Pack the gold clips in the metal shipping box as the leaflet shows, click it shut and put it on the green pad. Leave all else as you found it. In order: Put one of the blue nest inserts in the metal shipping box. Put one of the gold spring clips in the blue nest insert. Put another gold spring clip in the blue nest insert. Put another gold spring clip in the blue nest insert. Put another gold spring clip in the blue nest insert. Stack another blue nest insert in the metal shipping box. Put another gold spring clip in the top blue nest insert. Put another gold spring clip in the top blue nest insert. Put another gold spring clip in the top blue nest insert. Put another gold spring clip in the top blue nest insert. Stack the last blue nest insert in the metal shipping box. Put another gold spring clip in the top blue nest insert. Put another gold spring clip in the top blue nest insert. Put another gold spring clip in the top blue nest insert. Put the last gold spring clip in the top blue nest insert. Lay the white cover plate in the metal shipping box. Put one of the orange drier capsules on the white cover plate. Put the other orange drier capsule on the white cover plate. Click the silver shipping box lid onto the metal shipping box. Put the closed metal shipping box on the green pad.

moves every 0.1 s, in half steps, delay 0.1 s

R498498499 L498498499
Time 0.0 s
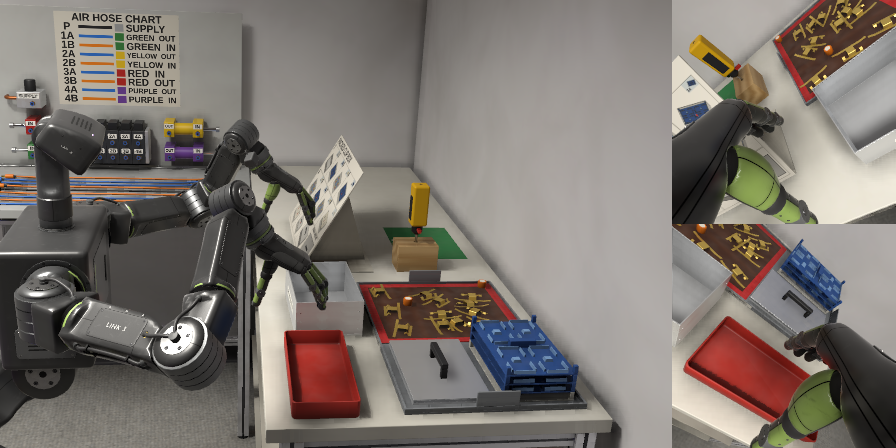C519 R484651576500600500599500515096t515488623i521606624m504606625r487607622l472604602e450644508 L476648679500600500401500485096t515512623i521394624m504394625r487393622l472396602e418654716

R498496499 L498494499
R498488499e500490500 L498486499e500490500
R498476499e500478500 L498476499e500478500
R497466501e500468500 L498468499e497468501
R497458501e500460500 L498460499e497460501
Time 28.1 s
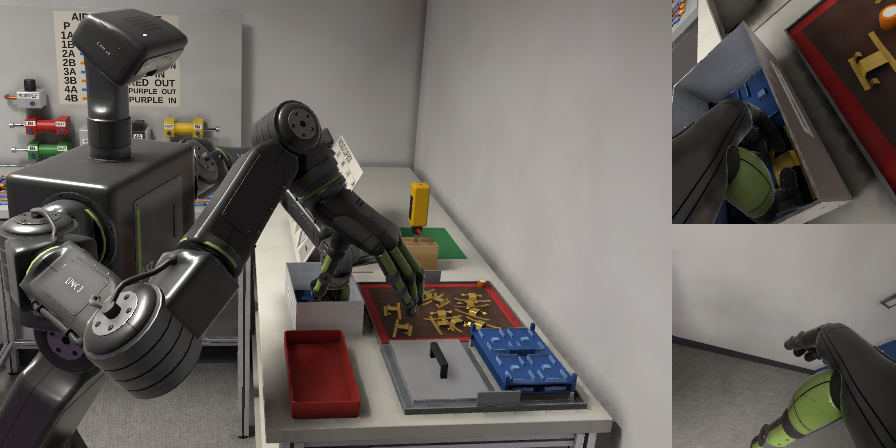C519 R513598468500600500597500476096t515488623i521606624m504606625r487607622l472604602e456590418 L509687628504600495516494401011t517473607i518437607m506457569r490459561l479460555e465610659

L498494495t500499499m500500503r500500502l500500502
L498496495i500499500m500500504r500501503l500501502
Lm500500504r500501503l500501502
Lr500500502l500500502
Lr500500502
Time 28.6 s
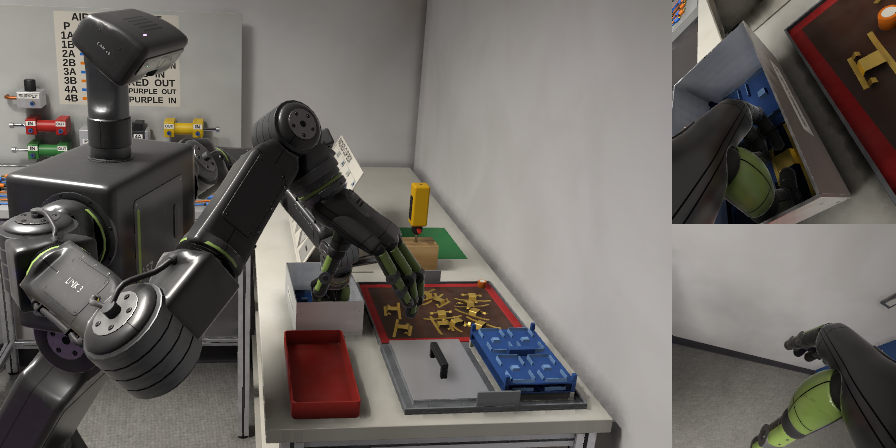C519 R513598468500600500597500476096t515488623i521606624m504606625r487607622l472604602e456590418 L509687628504600495516494401011t517472606i518434608m506457573r491460564l478461558e466610659

L498494499m500500501l501500502
L498480499
L496462500
L491438504
L490418506501502498500t500502500i500498500
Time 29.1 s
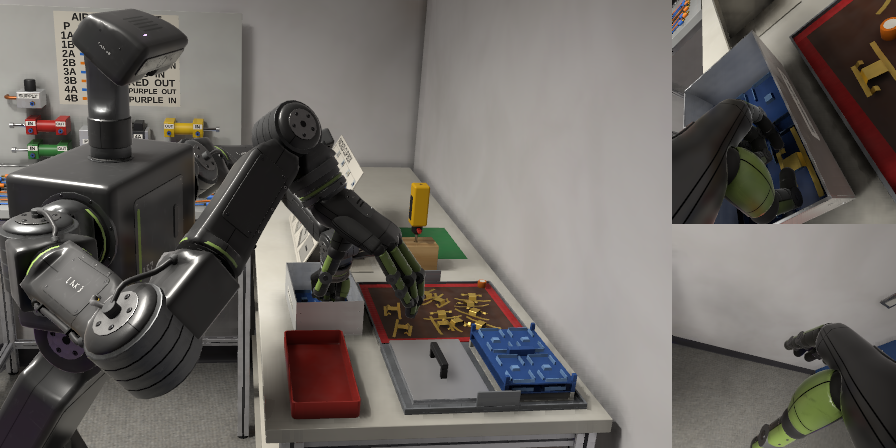C519 R513598468500600500597500476096t515488623i521606624m504606625r487607622l472604602e456591418 L508679628505600495516494401011t517472606i518434608m506457574r491460566l479461560e464607660

L510410503503506499500
L539418496504512500500
L583450485505522503500
L620484475507530504500
L630502472509532505500
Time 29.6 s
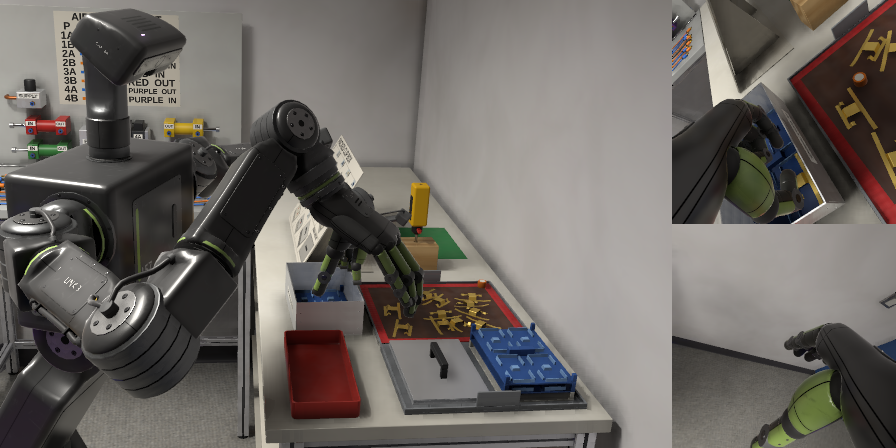C519 R513598468500600500597500476096t515488623i521606624m504606625r487607622l472604602e456591418 L525663626503600498500498400014t517474606i518432608m506457574r491460566l479461560e471609656

L620512475510528503500e574538442
L584530479508522502500
L546546486504514500500
L514558494
L499558497501502498500
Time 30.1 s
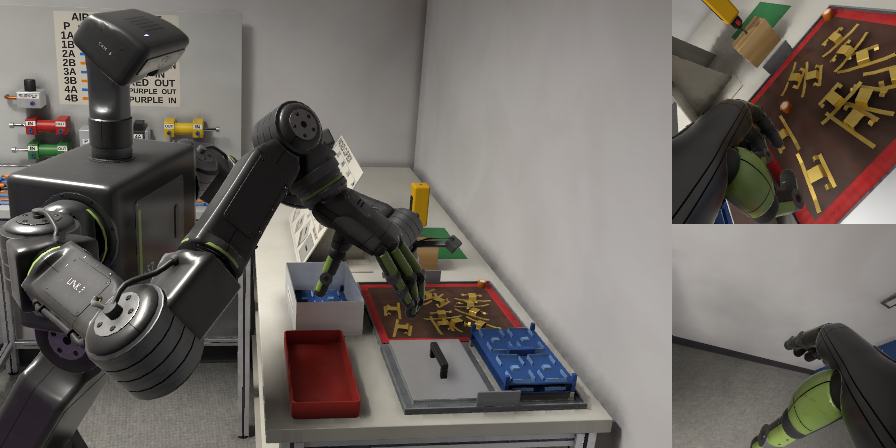C519 R513598468500600500597500476096t515488623i521606624m504606625r487607622l472604602e456590418 L544672622500600503484503401014t517474606i518432608m506457574r491460566l479461560e483617646

L495546497
L496530498
L498514499
hold
hold
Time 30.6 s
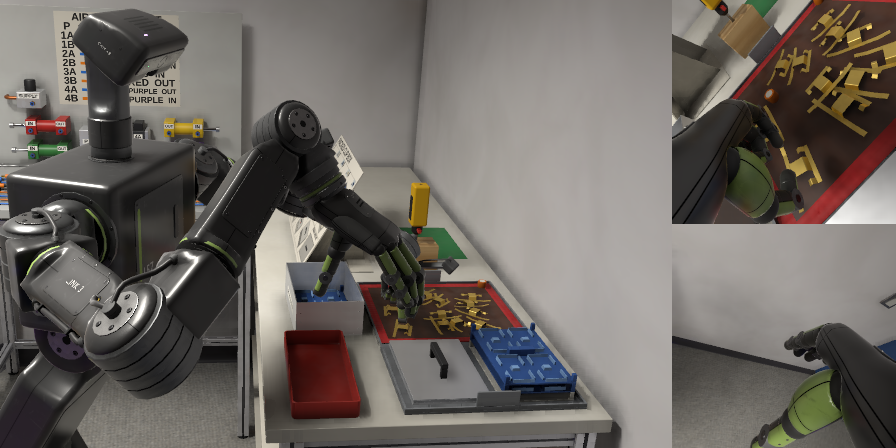C519 R513598468500600500597500476096t515488623i521606624m504606625r487607622l472604602e456590418 L544680622500600503483503401014t517474606i518432608m506457574r491460566l479461560e482620645

hold
L496514498
L496532495501500498500
L495532497
L496524500
L496512498
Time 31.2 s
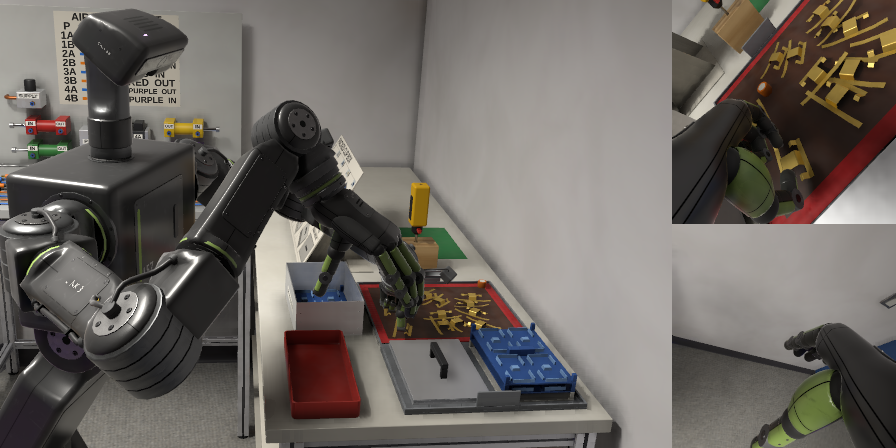C519 R513598468500600500597500476096t515488623i521606624m504606625r487607622l472604602e456590418 L544686622501600504483504401014t517474606i518432608m506457574r491460566l479461560e482623644

hold
hold
L500498500
Lt500495500i500505500
L500498500
Li500505500
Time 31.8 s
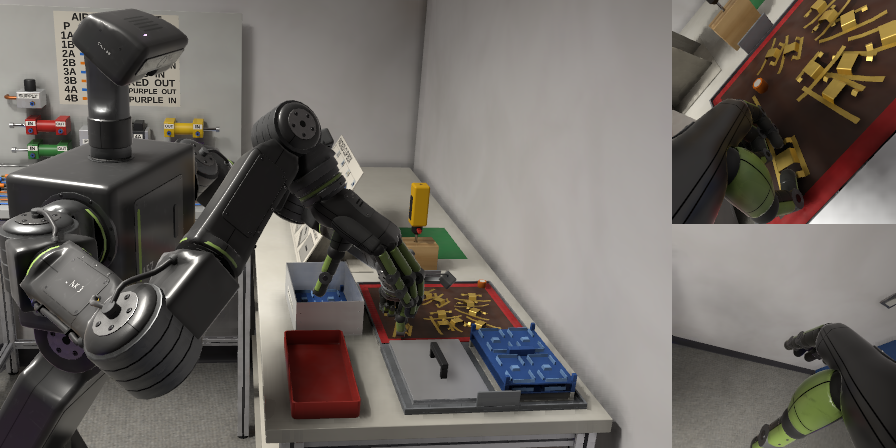C519 R513598468500600500597500476096t515488623i521606624m504606625r487607622l472604602e456590418 L544688622501600504483504401009t517471606i518436608m506457574r491460566l479461560e482623644

Lt500498500i500505500
Lt500499500i501505500
Lt500498500i501505500
Lt500501499i500501499
Lt500500499i500501499m500500498r499499498l500499498
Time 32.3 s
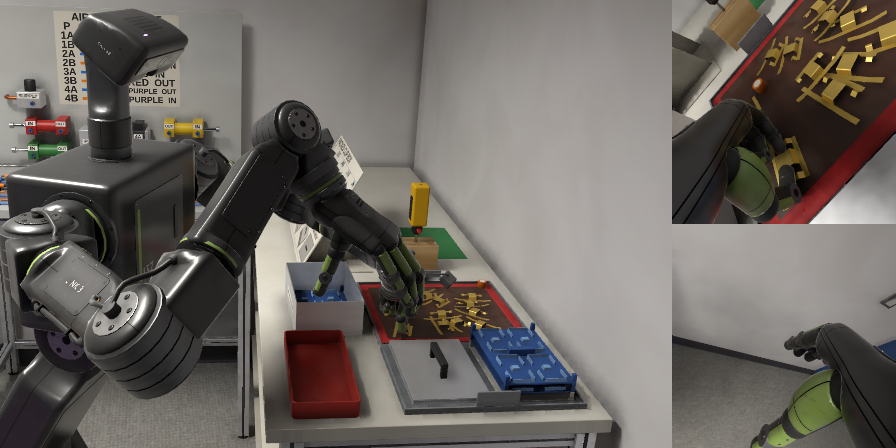C519 R513598468500600500597500476096t515488623i521606624m504606625r487607622l472604602e456590418 L544688622501600504483504401005t517469607i518440608m506457574r491460566l479461560e482623644

Lt500498499i500503499m500500497r500500497l500500497
L498496499m500500497
L498494499m500500497r500500497l500500498
L497494501m500500497l500499498
L497490501
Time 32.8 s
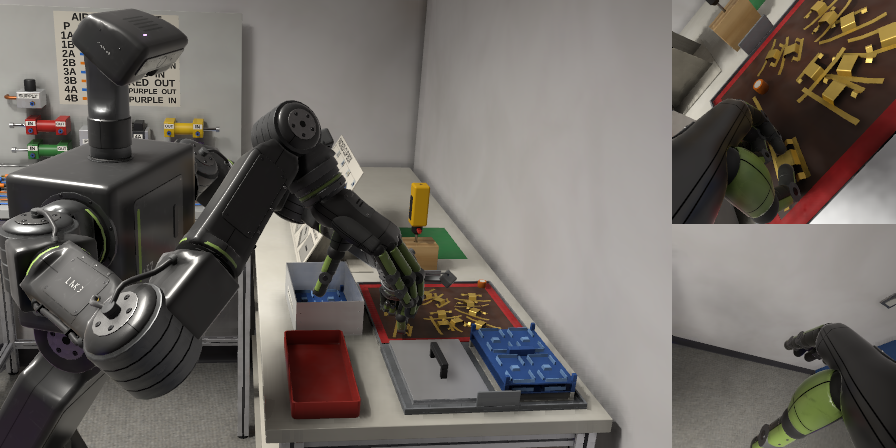C519 R513598468500600500597500476096t515488623i521606624m504606625r487607622l472604602e456590418 L544687622501600504483504401004t517468606i518441608m506457570r490460562l479461557e482623644

L498474499r500499499
L498456499500502500500
L497428501498504504500e503470511
L493408505495510509500e499456520
L463416514487534525500
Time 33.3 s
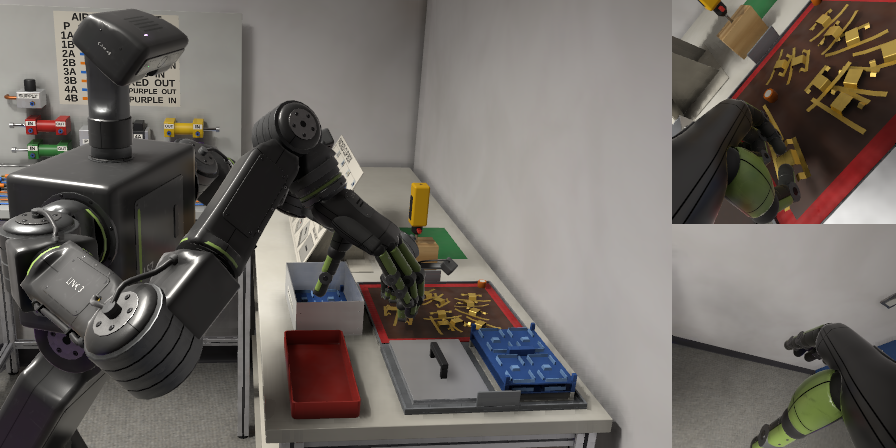C519 R513598468500600500597500476096t515488623i521606624m504606625r487607622l472604602e456591418 L543672622498600502479501402004t517468606i518441608m506457569r490459561l479460555e482616647

L431438524479560539500
L415456528473574542500
L409468527470578540500
L412476526470582536500
L420480523468586531500
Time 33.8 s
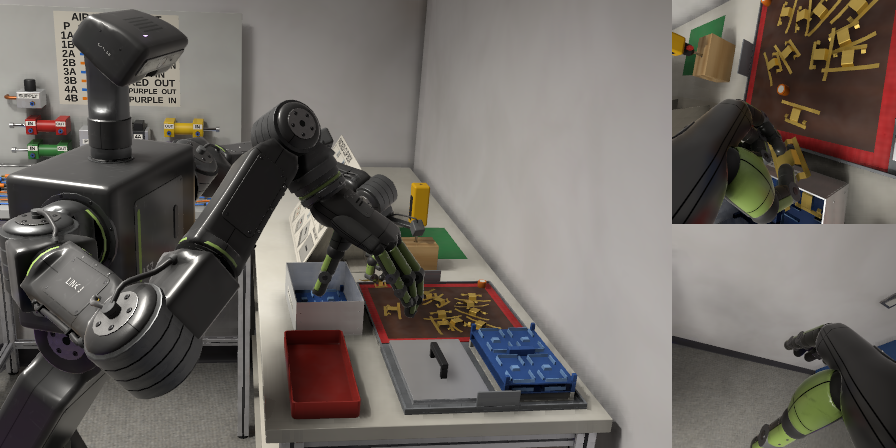C519 R513598468500600500597500476096t515488623i521606624m504606625r487607622l472604602e456591418 L523661628463593493433468433004t517468606i518441608m506457569r490459561l479460555e460598662

L429486523466586525500
L434492526465586520500
L439498529464588513500
L446500530461586504500e444468504
L453502529462584498500e453482503
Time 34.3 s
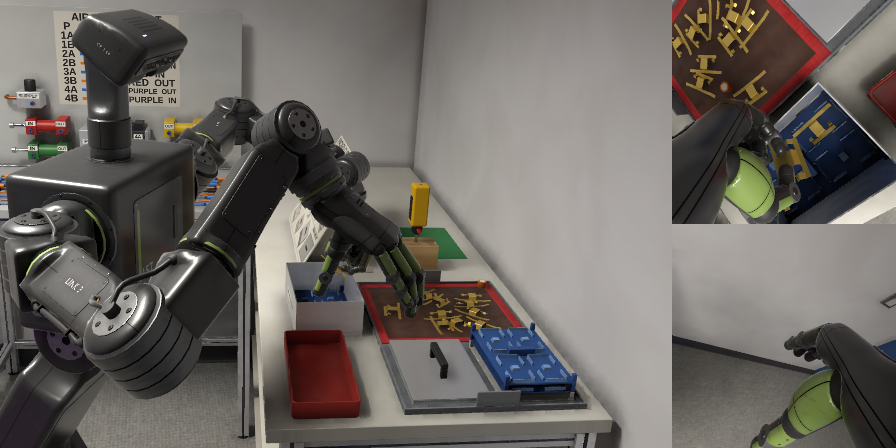C519 R513598468500600500597500476096t515488623i521606624m504606625r487607622l472604602e456591418 L504659636445583505418445514004t517468606i518441608m506457569r490459561l479460555e441584666

L460502529463582494500e465492502
L467504532463582489500
L473506533462580482500
L473512533460578477500
L472518535461574475500
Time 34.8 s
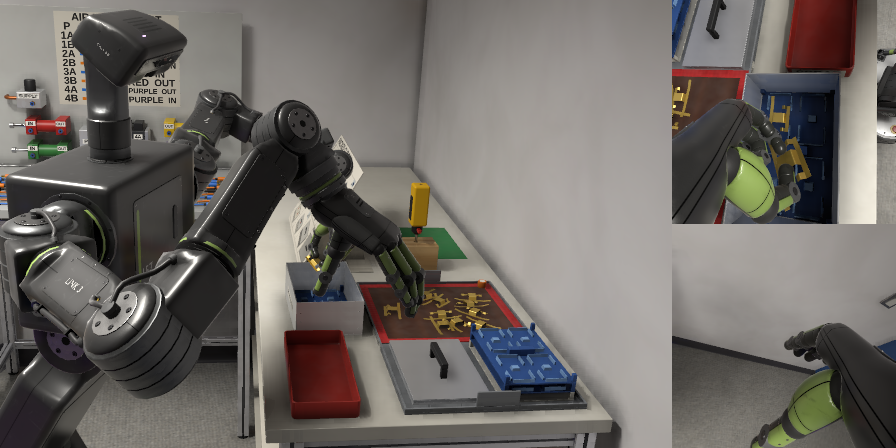C519 R513598468500600500597500476096t515488623i521606624m504606625r487607622l472604602e456591418 L496661645462592511453471583004t517468606i518441608m506457569r490459561l479460555e435584666

L474536532471556478500
L476558524481534485500
L480566517490516493500
L485562512
L490550506
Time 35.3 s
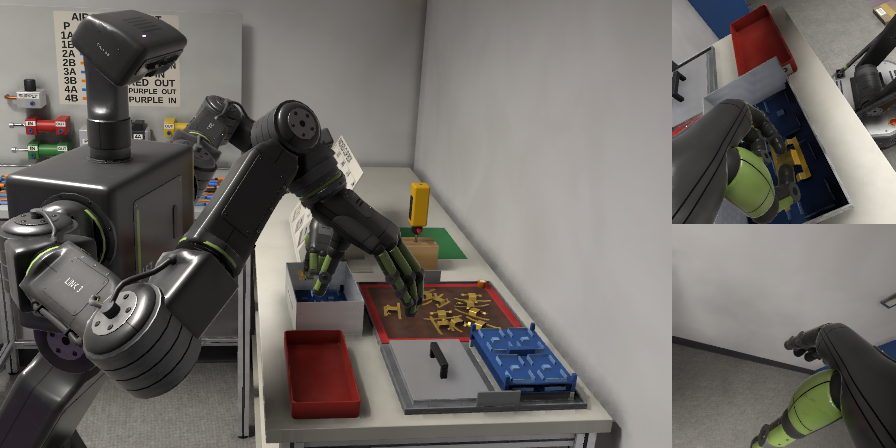C519 R513598468500600500597500476096t515488623i521606624m504606625r487607622l472604602e456591418 L490677652478598502484494599004t517468606i518441608m506457569r490459561l479460555e439588666

L495532502
L496516498
hold
hold
hold
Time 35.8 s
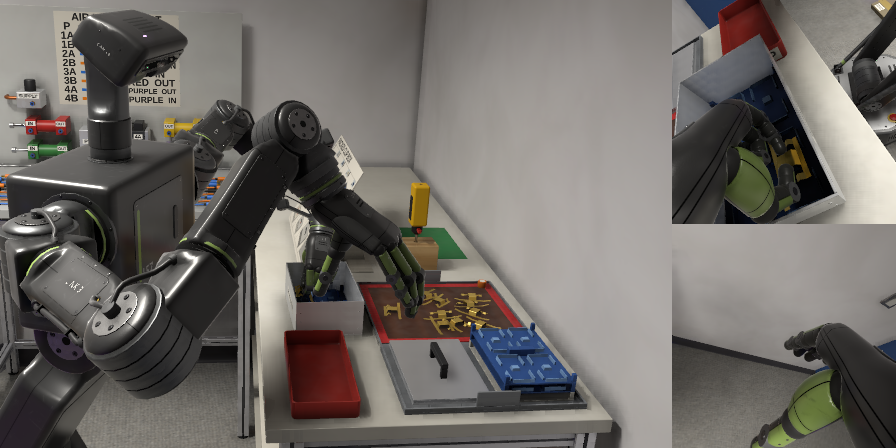C519 R513598468500600500597500476096t515488623i521606624m504606625r487607622l472604602e456591418 L490682652478598502484494599004t517468606i518441608m506457569r490459561l479460555e441589666

L499506497501500498500
L501514498
L503514499
L504506497
L501502498501500494500
L499500497502500488500
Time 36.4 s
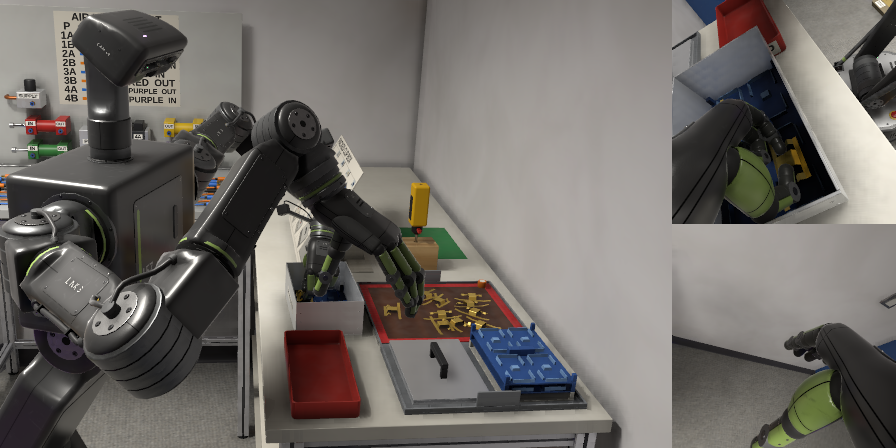C519 R513598468500600500597500476096t515488623i521606624m504606625r487607622l472604602e456591418 L491685652479598503484494599004t517468606i518441608m506457569r490459561l479460555e443590666

L496500498504502480500
L496500498503502477500t501499500
L496504495502502483500t501500500i500501500
L497506494500502491500t500501500i500499500
L497504494t500503500i500496500
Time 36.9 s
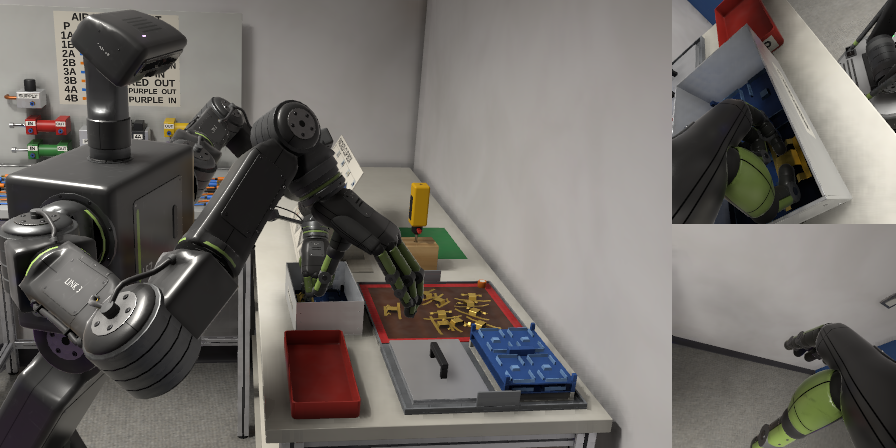C519 R513598468500600500597500476096t515488623i521606624m504606625r487607622l472604602e456591418 L491686652495600505485494599004t518468607i518441608m506457569r490459561l479460555e438588667

L497502494t499505500i499494500
hold
Lt499503500
L497498501t500500499
L496496503t500499499
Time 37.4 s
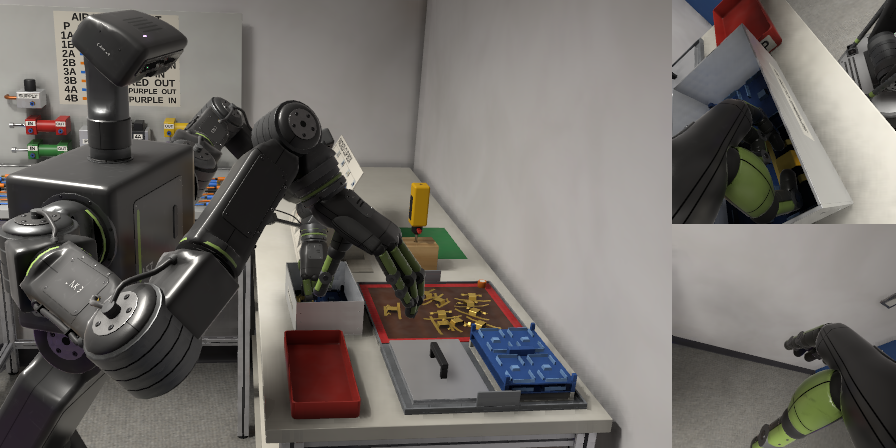C519 R513598468500600500597500476096t515488623i521606624m504606625r487607622l472604602e456591418 L491687651496600505485494599012t517473607i518436608m506457569r490459561l479460555e438588667

L496496503i500498500m500500501r500500501l500500501
Li500499500m500500503r500500502l500500502
Lm500500504
Lm500500504r500500502l500500502
L498496499r500500502
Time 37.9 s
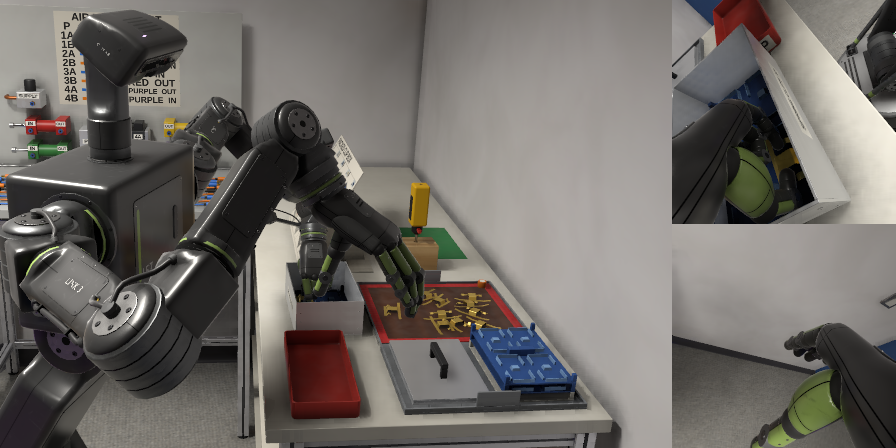C519 R513598468500600500597500476096t515488623i521606624m504606625r487607622l472604602e456591418 L491687652496600505485494599012t517472606i517434608m506457572r490459563l478460557e437588666

L499482497
L500464496r500500502l500500501
L506442494m500500501
L511422492500502500500r500501501
L524414488499502502500r500501501l501501501
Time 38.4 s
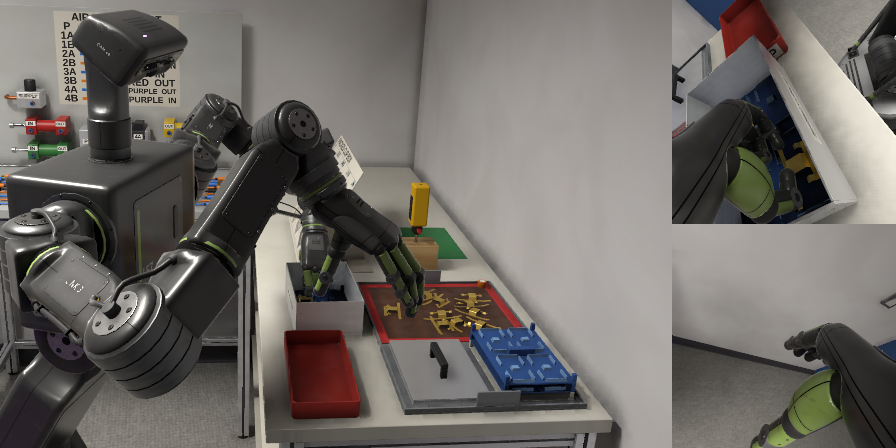C519 R513598468500600500597500476096t515488623i521606624m504606625r487607622l472604602e456591418 L492677651496600505485494599012t517472606i517434608m506457574r490459565l478460559e433585666

L543416487497504501500t501501501i500498500
L580444486496508500500
L613472483494512499500
L629492482493514496500t500501500
L631500483494514494500
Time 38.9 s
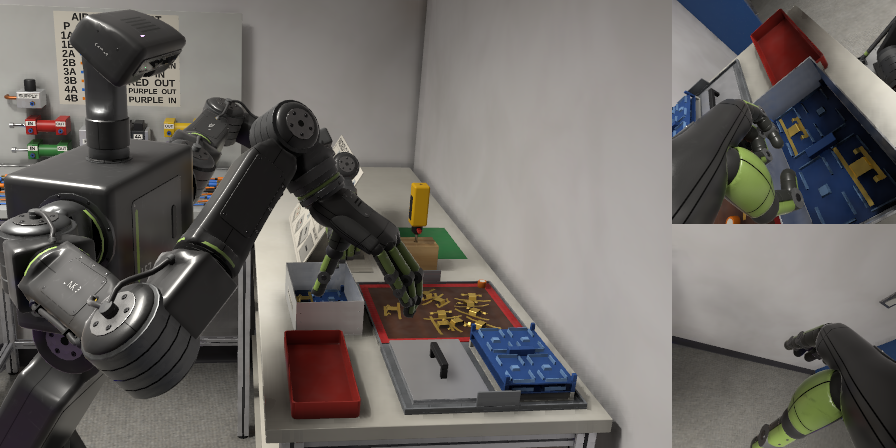C519 R513598468500600500597500476096t515488623i521606624m504606625r487607622l472604602e456591418 L517662647497600501494499600014t518473607i517432608m506457574r490460566l479461560e450593665

L618506483494514494500
L599514484496512495500
L562532490497508496500e576532459
L528550494
L505556498
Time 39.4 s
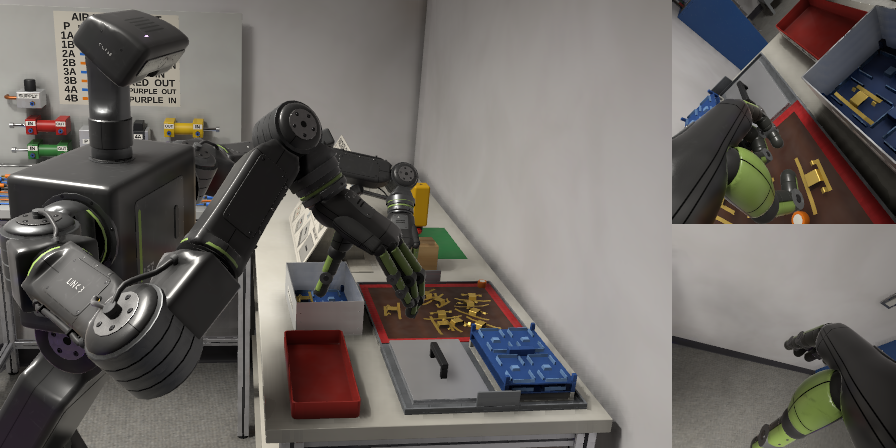C519 R513598468500600500597500476096t515488623i521606624m504606625r487607622l472604602e456590418 L539668644499600496502504600014t517474607i517432608m506457574r490460566l479461560e474605655

L494556499
L494540499
L496526498
L498512499
hold
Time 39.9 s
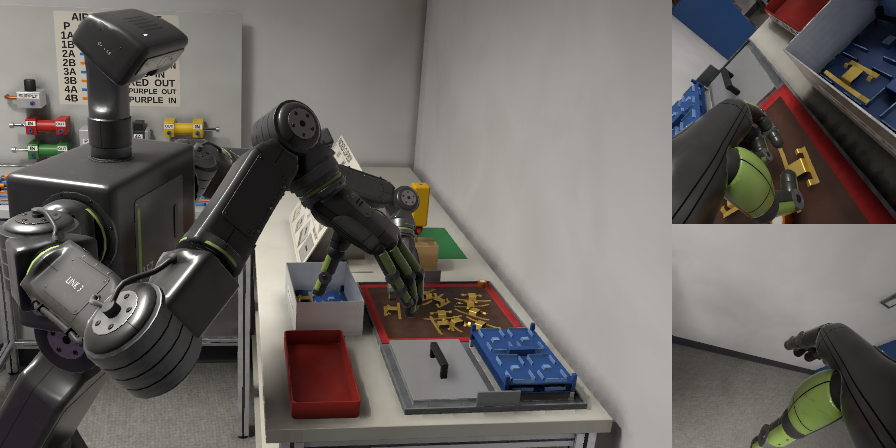C519 R513598468500600500597500476096t515488623i521606624m504606625r487607622l472604602e456591418 L539680644500600497503503600014t517474607i517432608m506457574r490460566l479461560e476609654

hold
hold
L499514497501502498500
L502530496
L500532496
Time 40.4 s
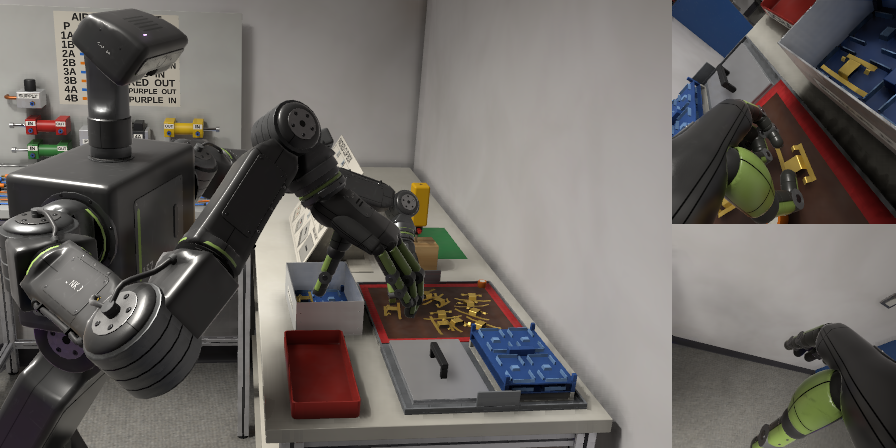C519 R513598468500600500597500476096t515488623i521606624m504606625r487607622l472604602e456591418 L540685644500600497503503600014t517474607i517432608m506457574r490460566l479461560e477610652

L498522499
L498510499
hold
hold
hold
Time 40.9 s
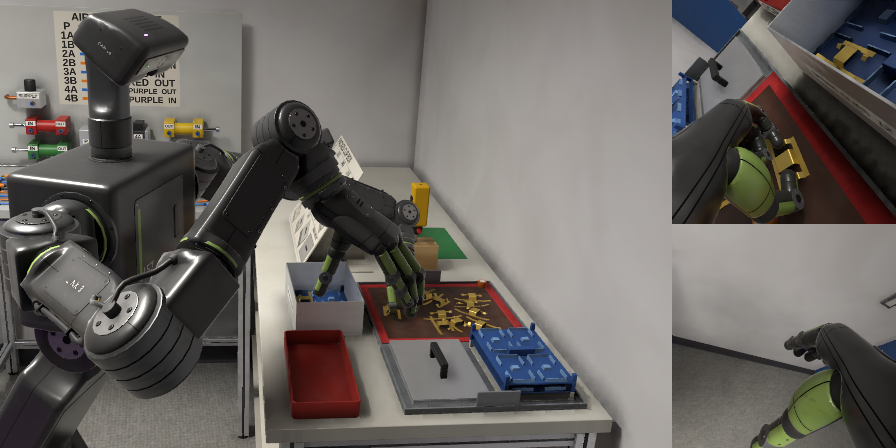C519 R513598468500600500597500476096t515488623i521606624m504606625r487607622l472604602e456590418 L540687644500600497503503600014t517474607i517432608m506457574r490460566l479461560e478612651

L496498498
L497498496499500502500t500495500i500505500
hold
Li500505500
L496496498t500498500i501505500
L496492498i501505500
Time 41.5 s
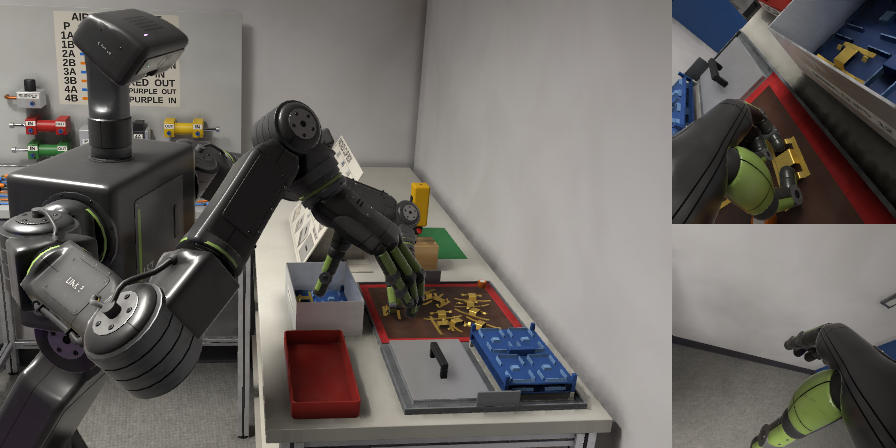C519 R513598468500600500597500476096t515488623i521606624m504606625r487607622l472604602e456590418 L540688643499600496503504600007t517469607i518438608m506457574r490460566l479461560e478613651

L496492498t500498500i501505500
L496488498t500497500
L498474499t500500499i500501499
L499454497t500499498i500503498m500500498r500499498l500500499
L497424496500498500500m500500497r500500497l500500498
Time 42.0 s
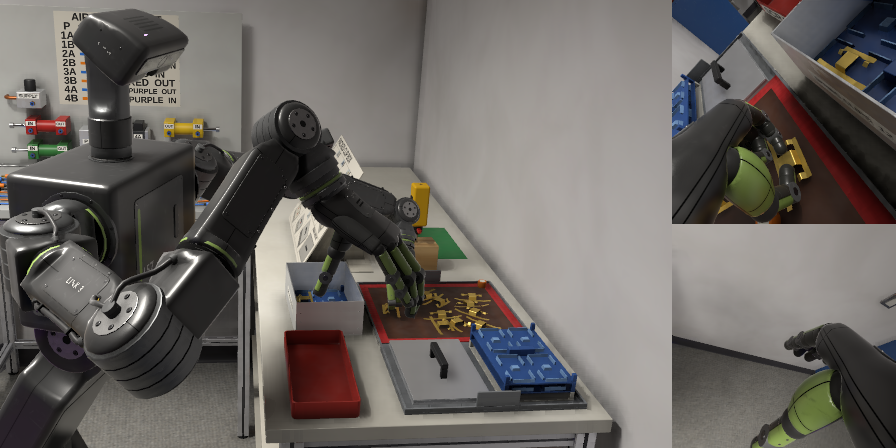C519 R513598468500600500597500476096t515488623i521606624m504606625r487607622l472604602e456591418 L540683643499600496503504600004t517468607i518441608m506457574r490460566l479461560e477610653

L488402493499498502500t500497499i500503499m500500497l500500497
L449406480496494507500m500500497r500500497
L409424468493488512500t500498499m500500497l500499498
L380444461492486516500i501504498
L369466456491486518500r499499499l500499499e394446534
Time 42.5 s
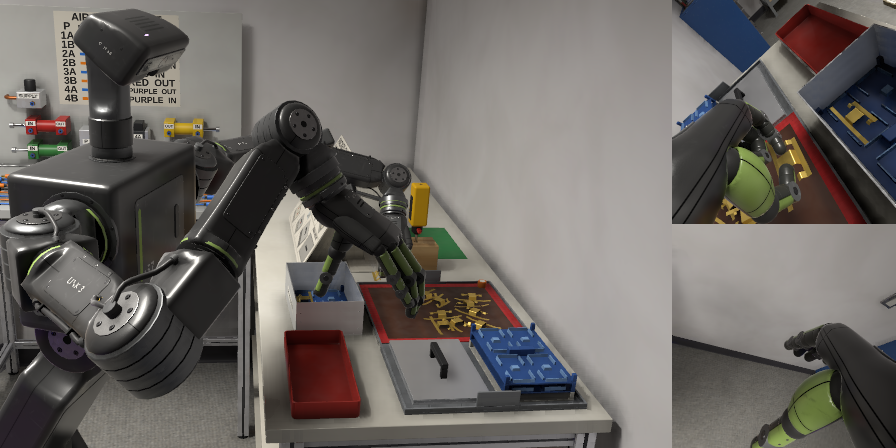C519 R513598468500600500597500476096t515488623i521606624m504606625r487607622l472604602e456590418 L526662638494600494497506600004t518468607i518441609m507457569r491460562l479460556e457596664

L370498454491486518500e407458521
L383526456492488516500
L415548464493492512500
L447564472496496507500
L471570478498498504500
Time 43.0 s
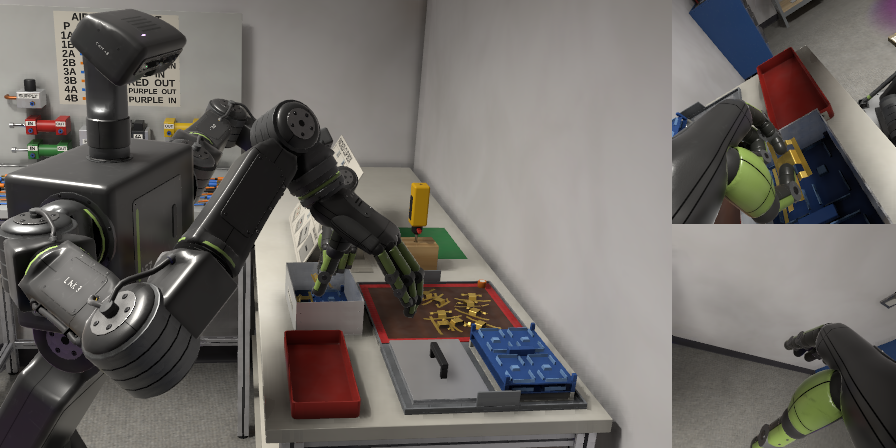C519 R513598468500600500597500476096t515488623i521606624m504606625r487607622l472604602e456591418 L497667627482597486486511598004t518468607i518441609m507457569r490459561l478460556e441588666

L484566483
L492550489
L496532495
L496514498
hold
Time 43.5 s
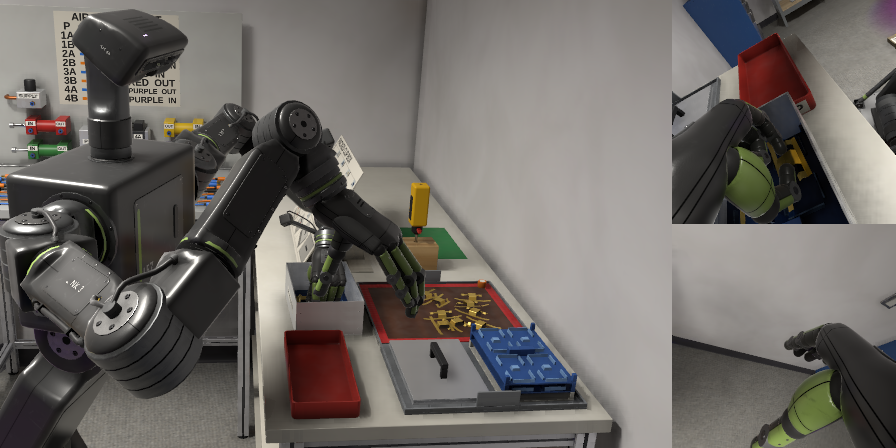C519 R513598468500600500597500476096t515488623i521606624m504606625r487607622l472604602e456591418 L494681624481597486485511598004t518468607i518441609m507457569r490459561l478460556e446591666

hold
hold
L504506497501508498500
L507514495501514498500
L505514496500510500500
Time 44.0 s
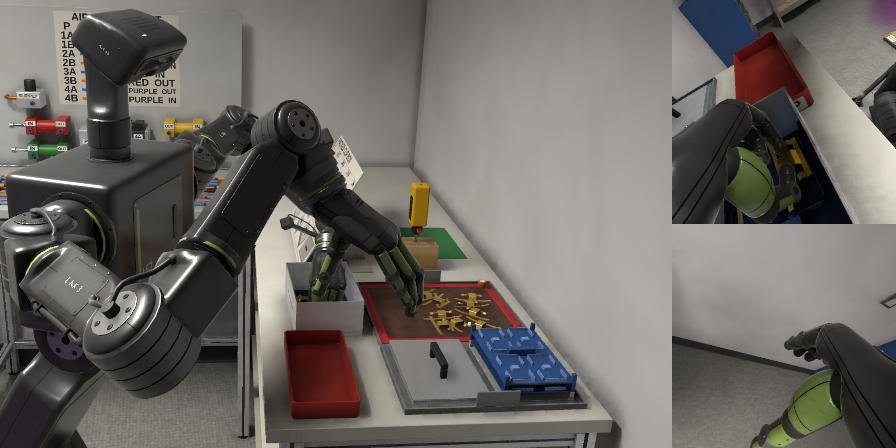C519 R513598468500600500597500476096t515488623i521606624m504606625r487607622l472604602e456591418 L495683624481597487490511599004t518468607i518441609m507457569r490459561l478460556e448593666

L501508498
L500502500501500494500
L500500500502500488500
L496500498501498480500
L494500499501498476500t499499499
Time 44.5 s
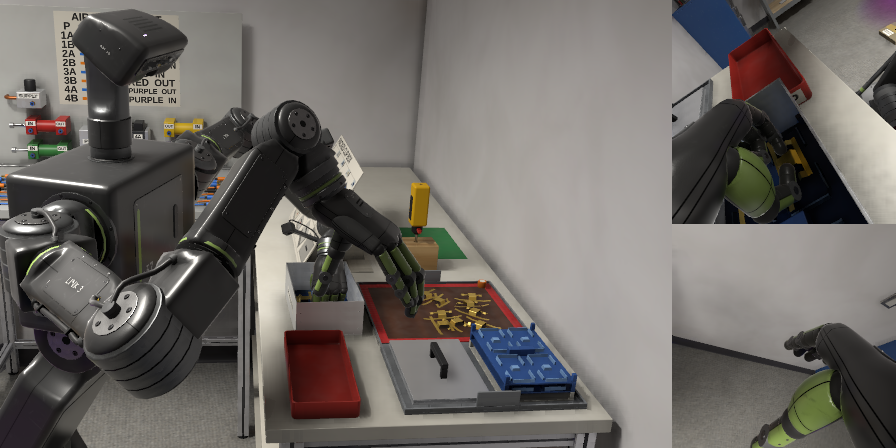C519 R513598468500600500597500476096t515488623i521606624m504606625r487607622l472604602e456591418 L496685624491599488492511599004t518468607i518441609m507457569r490459561l478460556e447592666

L492506503507500483500t499500500i500501500
L493510505511496492500t500501500i500499500
L492508507508476497500t501504501i500497500
L491502509503460499500t500506501i499495499
L492500507500470500500t500505500i499493499m500500502r500500502l500500502
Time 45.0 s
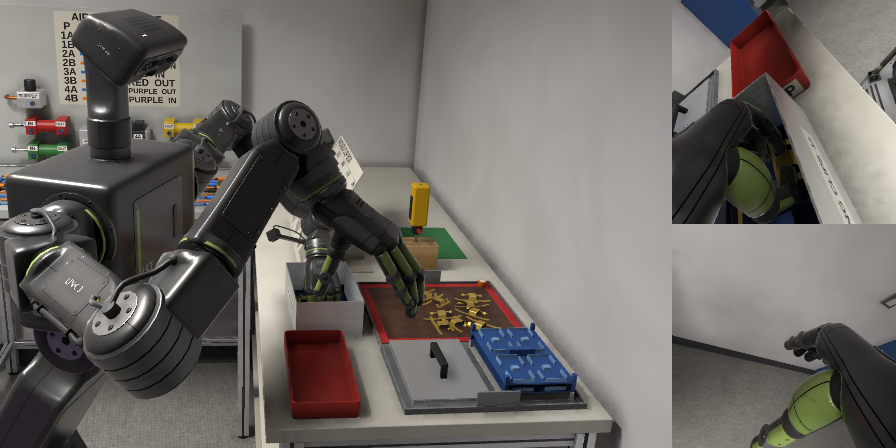C519 R513598468500600500597500476096t515488623i521606624m504606625r487607622l472604602e456591418 L495687626498600493477506597008t518470607i518438608m507457569r490459561l478460556e441588666

L495500502t499504500i499495499m500500504
L497500496i500498500m500500504
L499498493t500503501m500500503r500500502l500500501
L498498495r500500502
Ll501500501
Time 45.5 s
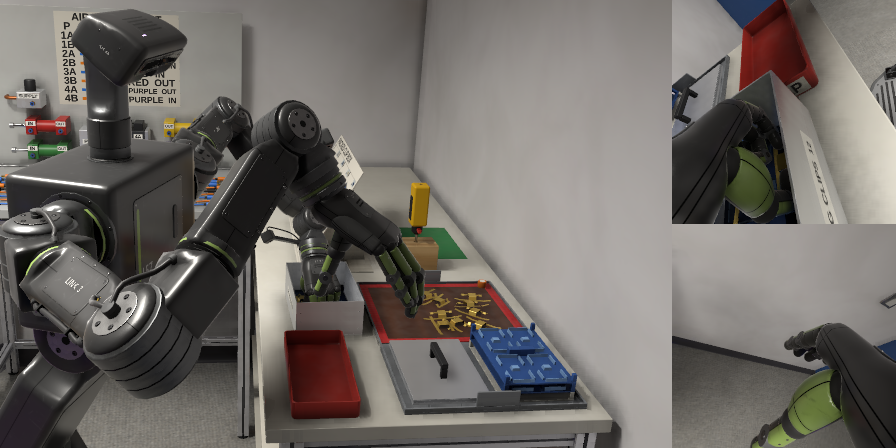C519 R513598468500600500597500476096t515488623i521606624m504606625r487607622l472604602e456591418 L495687625498600493472506596013t517474606i518434608m507457573r490459565l479460558e440588666

Lr500500502
Lt500501501m500500501r500501501
L496496498l500501501
L496482498
L498464499
L503440504t501498500
L510420512502498501500
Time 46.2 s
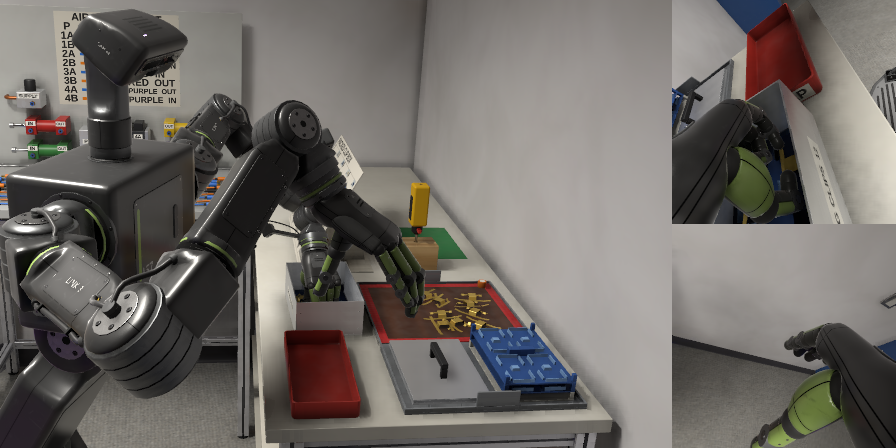C519 R513598468500600500597500476096t515488623i521606624m504606625r487607622l472604602e456591418 L495677626498600493472506596013t517474607i518434608m507457574r490460566l478461559e437585666

L527412517503490504500t500498500
L549418519505480507500t499501500i499498500
L585450527511462510500
L616484534515444510500
L630502537515436506500
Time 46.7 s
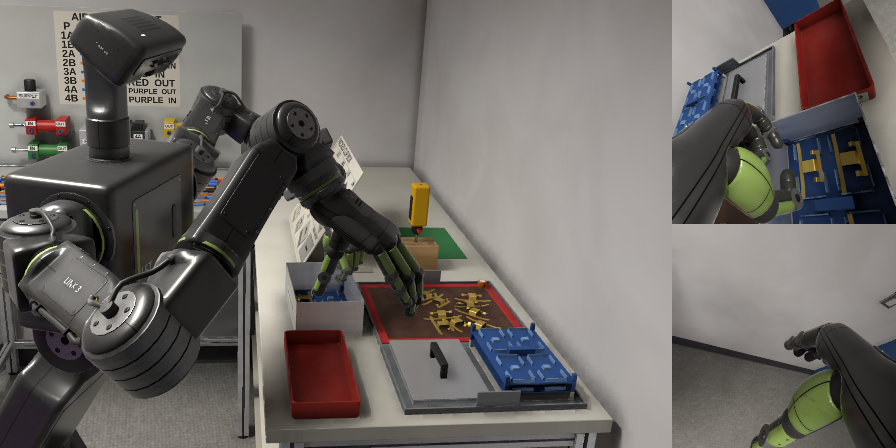C519 R513598468500600500597500476096t515488623i521606624m504606625r487607622l472604602e456591418 L513664633492600499446496584014t517474607i517432608m507457574r490460566l478461559e440583666

L633506539512434502500
L632506541508434497500
L631504540506432492500
L631504540504432488500
L631506540501434485500
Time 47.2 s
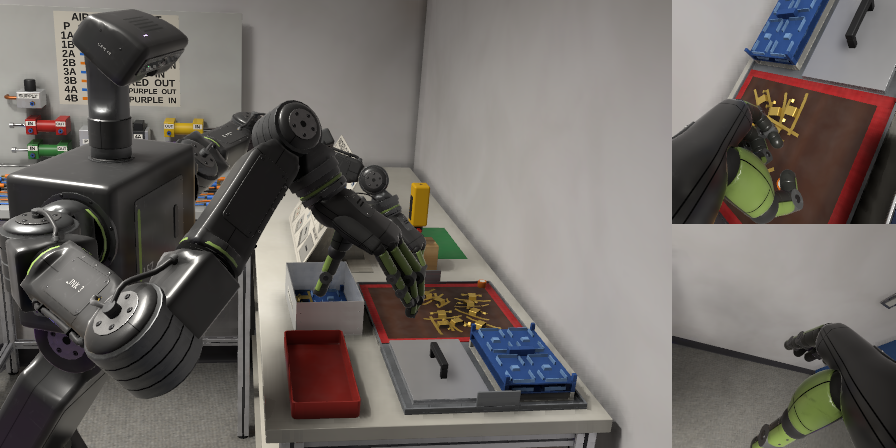C519 R513598468500600500597500476096t515488623i521606624m504606625r487607622l472604602e456591418 L550666645493600501407494536014t517474607i517432608m507457574r490460566l478461559e458598663

L630506541499434481500
L624508539498436478500e574548458
L608514532496446478500
L585520527497460480500
L548536516499476486500
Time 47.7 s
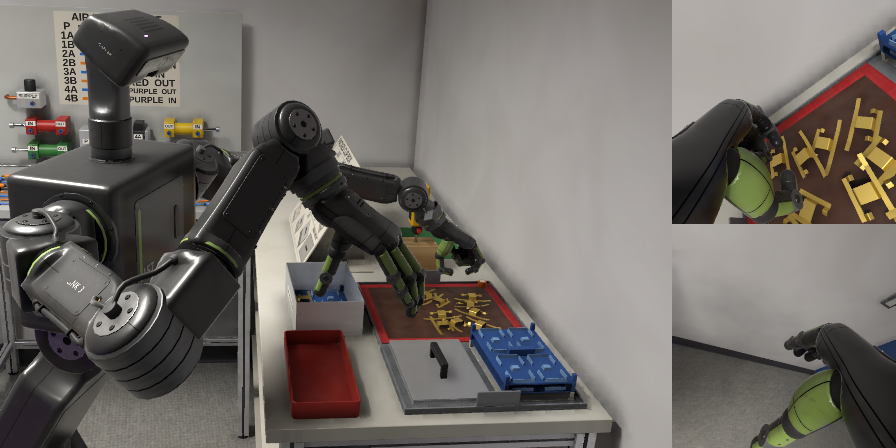C519 R513598468500600500597500476096t515488623i521606624m504606625r487607622l472604602e456591418 L582670655510599496402510483014t517474607i517432608m507457574r490460566l478461559e477611652

L518546505
L502542501502498496500
L498528499
L497512496
hold
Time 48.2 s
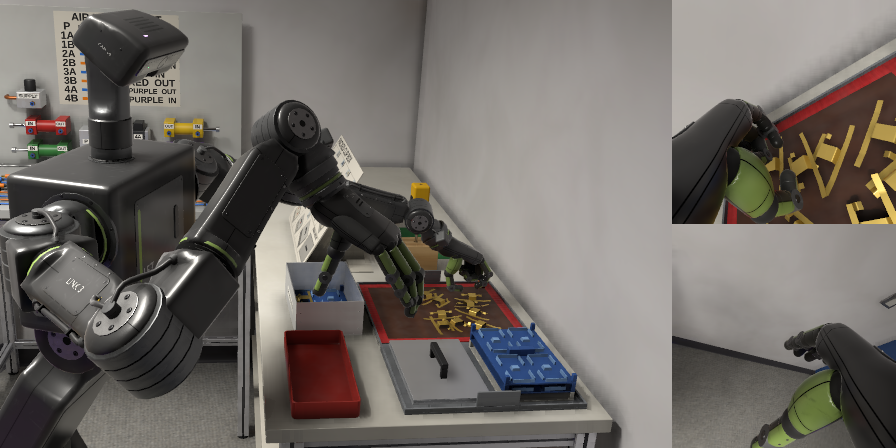C519 R513598468500600500597500476096t515488623i521606624m504606625r487607622l472604602e456591418 L584679656514599497403513479014t517474607i517432608m507457574r490460566l478461559e480616649

hold
hold
L501514498502500501500
L504530500501498503500
L504532497501498503500
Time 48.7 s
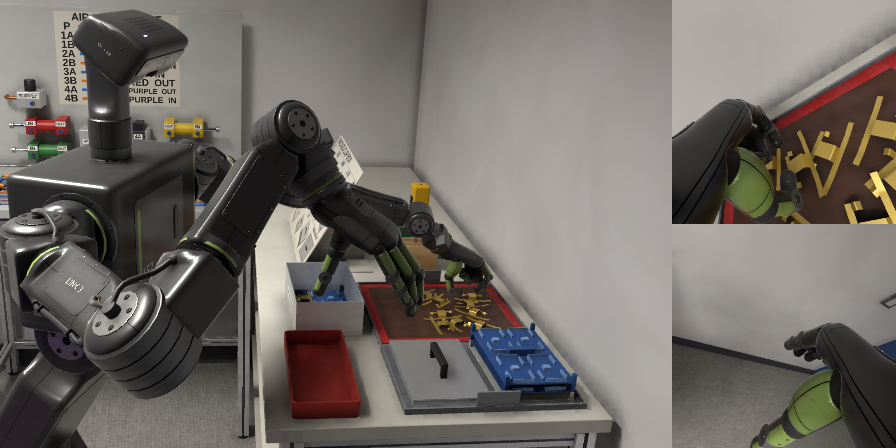C519 R513598468500600500597500476096t515488623i521606624m504606625r487607622l472604602e456591418 L585684656513599497403512478014t517474607i517432608m507457574r490460566l478461559e482618646

L501524498
L498512499
hold
L496496498
hold
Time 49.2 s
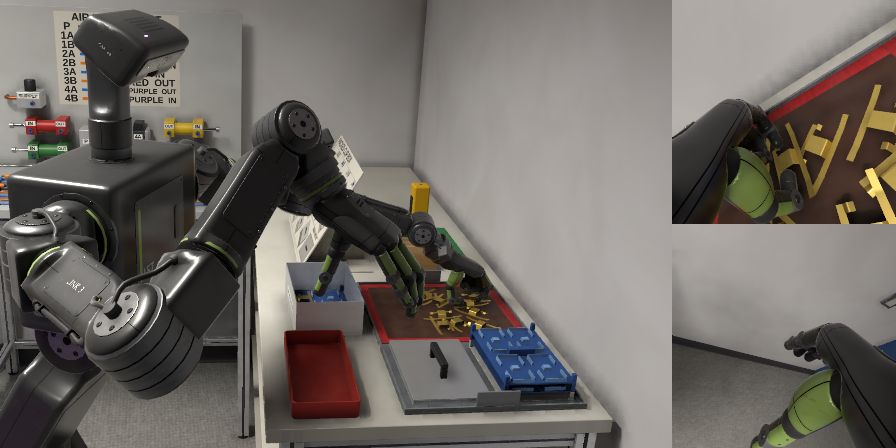C519 R513598468500600500597500476096t515488623i521606624m504606625r487607622l472604602e456591418 L586687656512599498403512478014t517474607i517432608m507457574r490460566l478461559e483620645

hold
hold
hold
hold
L497496496500502500500t501495500i501505500
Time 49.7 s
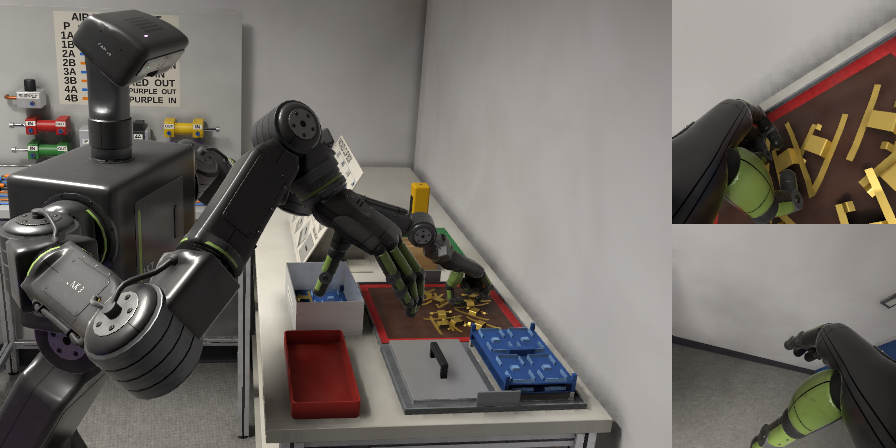C519 R513598468500600500597500476096t515488623i521606624m504606625r487607622l472604602e456591418 L586687656512599498403512479014t517474607i517432608m507457574r490460566l478461559e483620645

hold
L496496498i501505500
Li500505500
Lt500499500i500505500
Lt500498500i501505500
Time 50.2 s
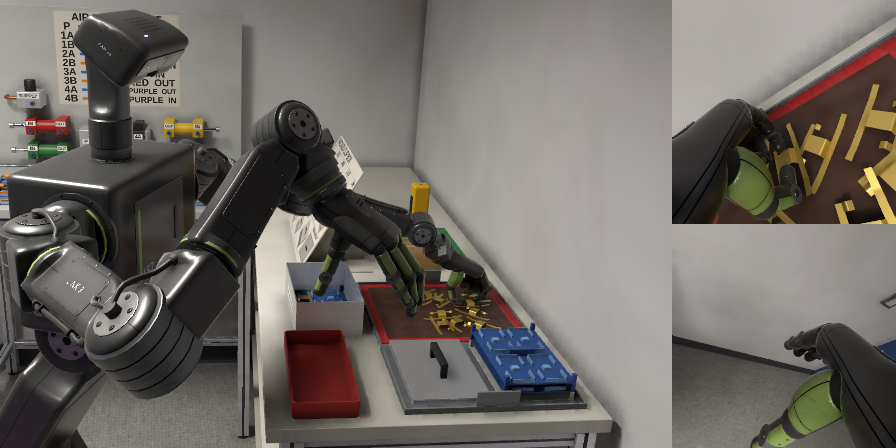C519 R513598468500600500597500476096t515488623i521606624m504606625r487607622l472604602e456591418 L586686656512599498403512479005t518469607i518440608m507457574r490460566l478461559e483620645

Lt500500499i500501499
L496496498t500499498i500502498m500500498r500500499l501500499
L496494498m500500497r500500497l501500498
L496492498t500498499i500503499m500500497l501500497
L496488498m500500497r500500497
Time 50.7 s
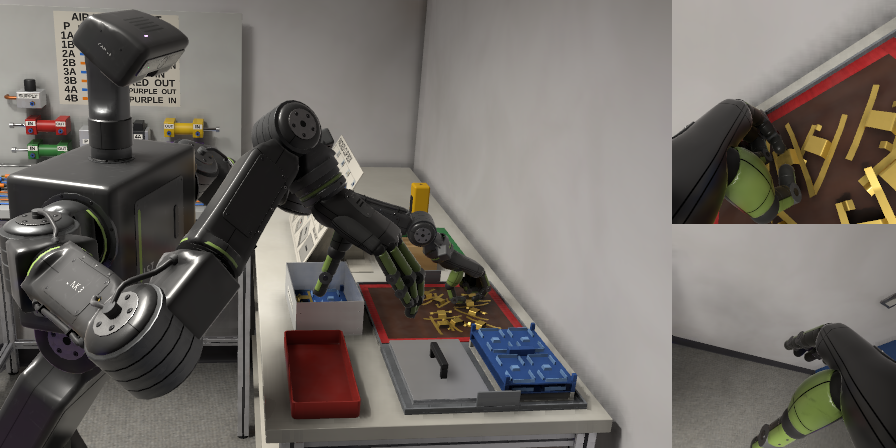C519 R513598468500600500597500476096t515488623i521606624m504606625r487607622l472604602e456591418 L585686656512599498403511479004t518468606i518441607m507457571r490460563l479461557e483619645

L496476498m500500497r500499498l500499498
L492462498499496502500r500499498
L467448498495482504500m500499498
L437444496492468507500
L407454496490454511500e434464551
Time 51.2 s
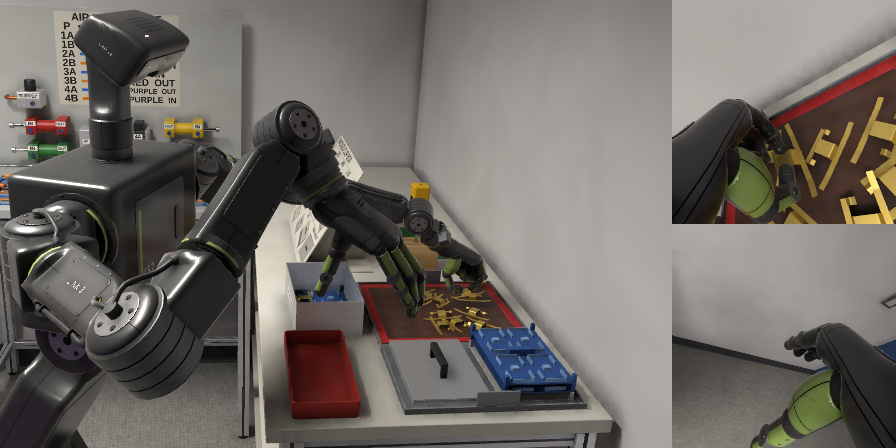C519 R513598468500600500597500476096t515488623i521606624m504606625r487607622l472604602e456591418 L579676656510599496406508466004t518468606i518441608m507456568r490459561l478460555e476612653

L389464496487444511500e430462547
L378468496491436509500
L368470493492432507500
L364470492495430504500
L362470491499428502500
